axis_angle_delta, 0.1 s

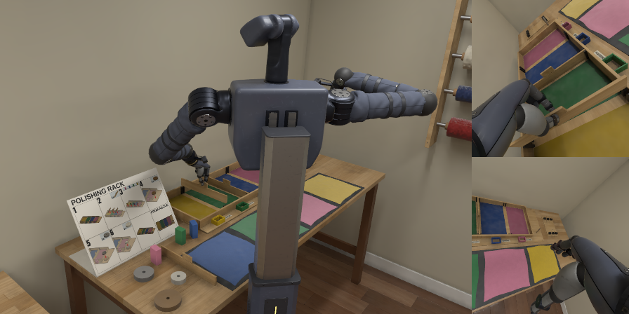R 420 -321 497, 0 0 -100, 100 0 0, 96, tips 15 -12 123, 21 106 124, 4 106 125, -13 107 122, -28 104 102. L 594 190 116, -1 -2 -100, -70 71 -1, 0, tips 17 -38 124, 17 -54 126, 6 -45 63, -10 -43 56, -22 -42 50. Base. Camera -1253 326 1009, 91 -14 -38, -14 -99 4

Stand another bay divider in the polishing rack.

right position: 0.0 0.0 0.0
left position: -0.1 0.1 -0.3; rotation: -0.48 -0.34 -0.81 2.2; thumb: 0.0 -1.0 -0.3; index: 0.2 1.1 -0.4; middle: 0.0 0.0 0.0; ring: 0.0 0.1 0.0; little: 0.1 0.1 0.1
base: 0.0 0.0 0.0
